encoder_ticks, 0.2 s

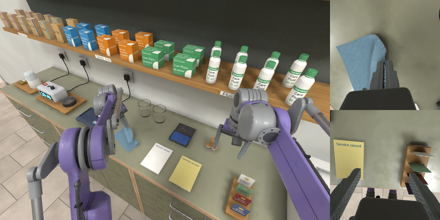R joints -23 13 86 -3 83 23, 450 12 212, 0 0 -100, 0 -100 0, 80. L joints 41 33 106 16 82 25, 457 539 64, 16 -11 -98, 91 -38 18, 2. Torso joints 291. Camera 31 42 726, 65 37 -67, 50 -87 0
1792,2196,3023,2015,2993,2306,80,2514,2421,3249,2225,2978,2328,2,291

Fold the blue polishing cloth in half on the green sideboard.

1792,2196,3023,2015,2992,2306,80,2549,2414,3257,2266,2988,2238,1,291
